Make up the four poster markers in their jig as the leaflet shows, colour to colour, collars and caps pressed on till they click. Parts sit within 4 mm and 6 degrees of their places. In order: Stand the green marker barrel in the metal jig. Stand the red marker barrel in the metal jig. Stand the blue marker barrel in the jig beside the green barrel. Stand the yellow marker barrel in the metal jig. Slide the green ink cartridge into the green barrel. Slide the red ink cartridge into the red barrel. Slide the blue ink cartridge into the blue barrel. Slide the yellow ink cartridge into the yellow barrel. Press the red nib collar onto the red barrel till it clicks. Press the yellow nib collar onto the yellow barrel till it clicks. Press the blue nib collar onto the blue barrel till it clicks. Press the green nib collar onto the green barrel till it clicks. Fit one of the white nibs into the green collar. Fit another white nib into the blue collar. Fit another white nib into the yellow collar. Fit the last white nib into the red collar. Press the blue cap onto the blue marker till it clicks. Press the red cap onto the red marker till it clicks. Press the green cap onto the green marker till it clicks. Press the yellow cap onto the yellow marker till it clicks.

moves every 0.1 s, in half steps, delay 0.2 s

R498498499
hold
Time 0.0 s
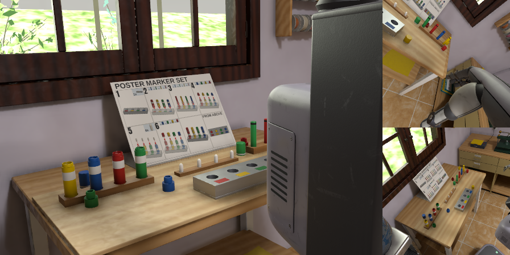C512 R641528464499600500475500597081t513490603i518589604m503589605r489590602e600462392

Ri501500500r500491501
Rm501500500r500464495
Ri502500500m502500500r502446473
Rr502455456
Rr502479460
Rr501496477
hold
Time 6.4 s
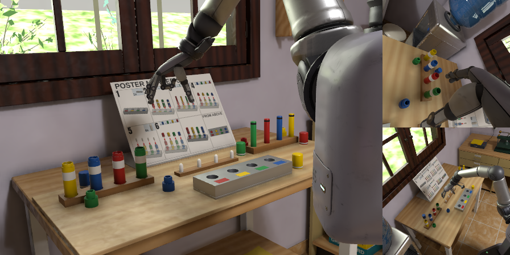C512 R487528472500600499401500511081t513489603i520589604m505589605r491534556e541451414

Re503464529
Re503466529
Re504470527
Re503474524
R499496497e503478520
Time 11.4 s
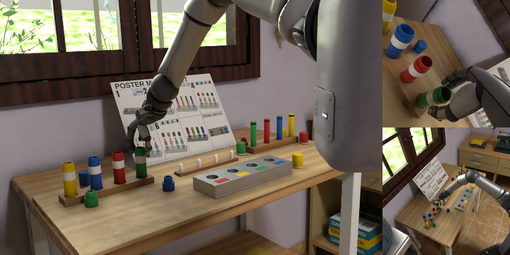C512 R464565488500600500424500565045t513511604i520568605m505568605r492534555e519466439

hold
Rt500505500i500496500m500496500
Ri500495500m500495500
Rt500505500i500495500m500495500
Rt500504500i500495500m500495500
Rt500504500i500495500m500495500
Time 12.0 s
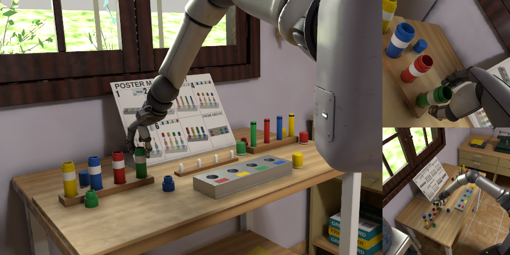C512 R464565488500600500424500565040t513513604i520566605m505566605r492534555e520467439

Rt500504500i500495500m500495500
Rt500504500i500495500m500495500
Rt500504500i500495500m500495500
Rt500504500i500495500m500495500
Rt500501500i500499500m500499500
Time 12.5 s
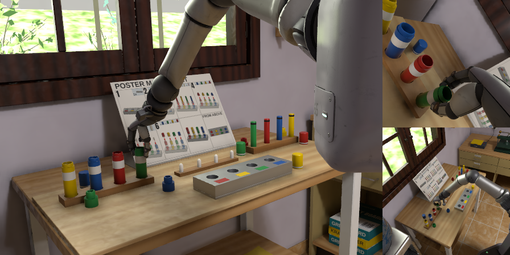C512 R464565488500600500424500565027t513519605i520558605m505559605r492534555e520467439

Rt500509498i500497499m500497499r500500499
Rt501517495i499494498m500494497r500500497
Rt502521494i499491497m500491496
Rt502519494
Rt502519494i499489497m500489496r500500498
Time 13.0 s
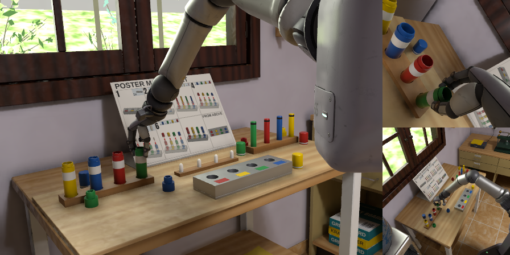C512 R464565488500600500424499565024t513520605i520556605m505557606r492534555e520467439

Rr500500498
Rr500500498
Ri498490497r500500498
hold
Rt502520494r500501498
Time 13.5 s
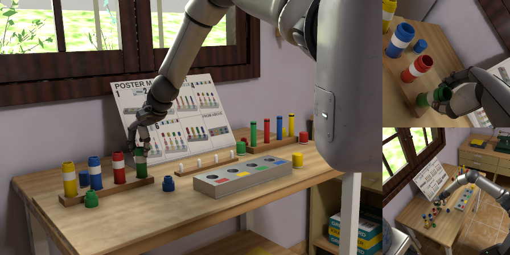C512 R464565488500600500424500565022t513521604i521555605m506556605r492534550e520467439

R499498497498500499500e483500489
Re472498481
Re458498472
Rr500501499e450500462
R501498498e439506452
Re432516444
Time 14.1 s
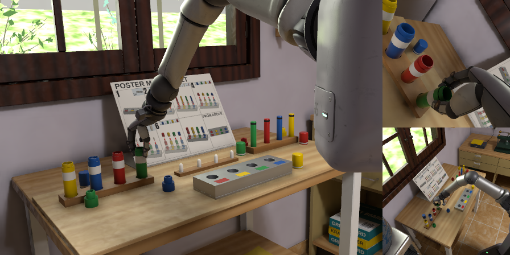C512 R463565488500600499424501565022t513521604i520555605m506556605r492535548e516467437

R501494498e437518447
R501486498e460508463
R501474498e484492478
R503460499e498480486
R504446500e504470484
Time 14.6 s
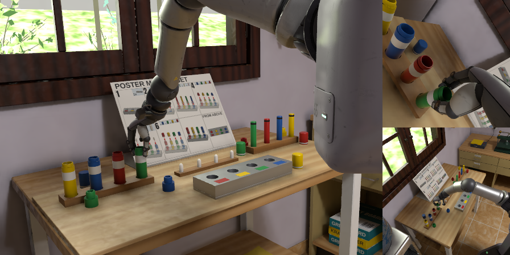C512 R463565488500600499424500565022t513521604i520555605m506556605r492536547e504468426

R510434498e506460480
R524432497e513454480
R551438497500504500500e525446486
R578454498500508500500e538448497
R595472500500510500500e544452507
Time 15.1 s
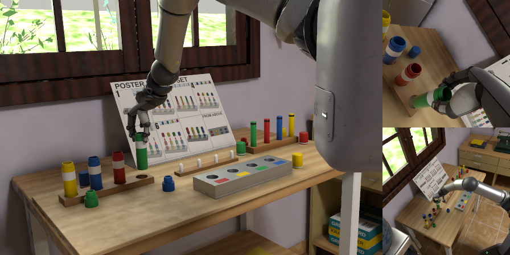C512 R465554488500600500424500565022t513521604i520555605m506556605r492536547e504461422

R601488501500510500500e545464512
R601496501500510500500t503520494m499490496e542472515
R601498501500510500500e538478513
R603498502500510500500e534482513
R604498500500510500500
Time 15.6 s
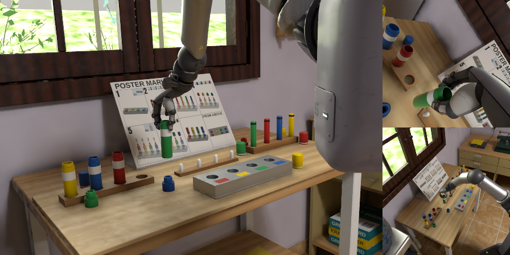C512 R484548489499600500429500570022t513521604i520555605m506556605r492536547e513452423

R609498498500510500500e522492509
R609498498500510500500e519494510
R609496498500508500500e520496513
R606496499501510498500e527496517
R599498500498510499500e528498519
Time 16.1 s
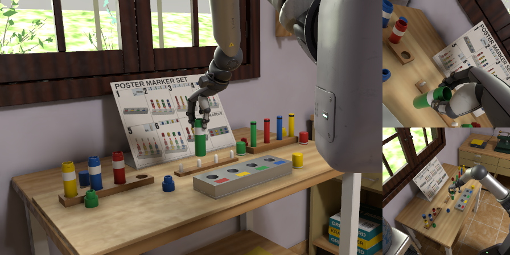C512 R507548490499600500434500575022t514521604i520555605m505556605r492536547e519448425

R590500500498508499500
R583500501500508500500
R575502499
R566502499501504498500
R555508499
